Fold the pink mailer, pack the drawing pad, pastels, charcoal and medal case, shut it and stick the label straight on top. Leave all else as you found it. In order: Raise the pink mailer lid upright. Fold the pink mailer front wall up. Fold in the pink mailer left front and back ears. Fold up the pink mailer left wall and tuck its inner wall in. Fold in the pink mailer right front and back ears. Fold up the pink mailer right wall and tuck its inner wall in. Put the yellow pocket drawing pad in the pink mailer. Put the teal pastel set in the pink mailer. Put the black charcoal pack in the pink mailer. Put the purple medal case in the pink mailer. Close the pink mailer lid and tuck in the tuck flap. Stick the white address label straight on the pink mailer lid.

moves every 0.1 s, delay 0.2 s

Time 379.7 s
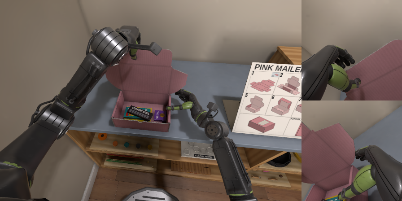C550 R525618351410521538538499592096t515488623i521606624m504606626r488607622l472604602e573625237 L487569368505587550490550414040t515481624i521426625m504424625r488424621l473423609e428589303 E506550

R501519498t495500500 Li500505500m500505500r500505500l500505500
R500515498 Lt499496500i500505500m500505500r500505500l500505500
R500511499t483500500 Lt499496500i500505500m500505500r500505500l500505500
Rt479501501 Lt500496500i500505500m500505500r500505500l500505500
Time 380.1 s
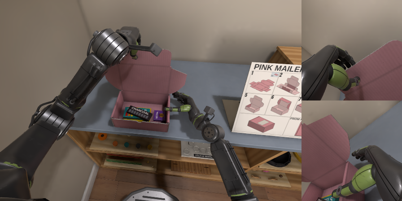C550 R524624352410519538539500592096t532487622i521605624m504606626r488607622l472604602e575625237 L487569369505586550490550414030t516477624i521433625m504431625r488431621l472429609e428590303 E506550

Rt476502501 Lt500495500i500505500m500505500r500505500l500505500
Rt474503501 Lt500495500i500505500m500505500r500505500l500505500
Rt472504501 Lt500495500i500505500m500505500r500505500l500505500
Rt471504500 L499499501t500495500i500505500m500505500r500505500l500505500
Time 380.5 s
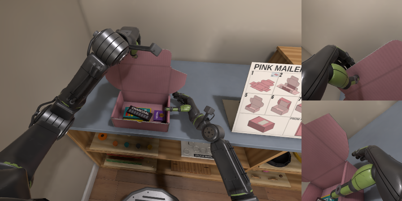C550 R525624352409520538539501592096t532485622i521605624m504606626r488607622l472604602e575625238 L487569369505586550490550414018t515471624i521439625m504437625r488437621l472436609e428590303 E506550

Rt473504500 L499499501t500495500i500505500m500505500r500505500l500505500
Rt471504500 Lt500497500i500506500m500505500r500505500l500506500
Rt470505499 Lt500500499i500505500m500505500r500505500l500500499
Rt469505499 Lm500505500r500505500
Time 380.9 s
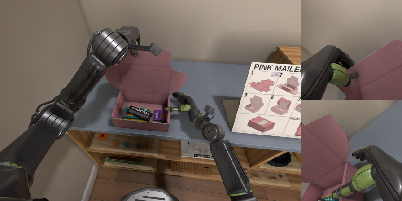C550 R525624352409519538539502592096t530486622i521605624m504606626r488607622l472604602e575625238 L487569369505586550490550414008t515467625i521445626m504443625r488444622l472441610e428590303 E506550

Lt500489497i500504498m500501499r500506500l500501500
Rt469505498 L500501498503500499500t501480494i499508496m500501498l500500501
Rt468506498 L499502494508500499500t502474491i499511495m500502497r501504498l500501500
L499503490512500498500t502477492i499510496r501506497l501503499
